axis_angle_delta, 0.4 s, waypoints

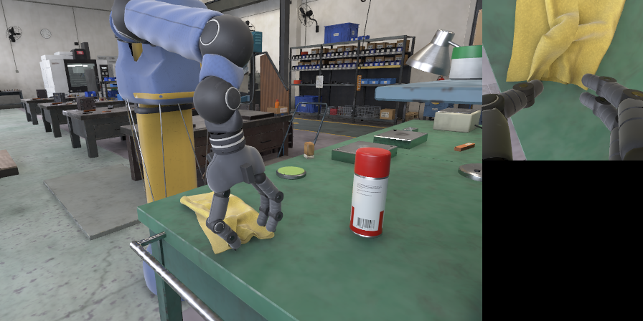R 1029 -458 882, 4 23 -97, 15 96 23, 55, tips 0 -40 177, 15 37 178, -15 38 178. Camera 1411 -822 1175, -72 64 -28, 67 74 -3

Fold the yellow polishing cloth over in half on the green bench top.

position: -0.4 2.7 -0.1; rotation: 0.98 0.19 0.07 0.4; gripper: 5.6; thumb: 0.0 -0.1 0.1; index: 0.0 0.0 0.0; middle: 0.0 0.0 0.0
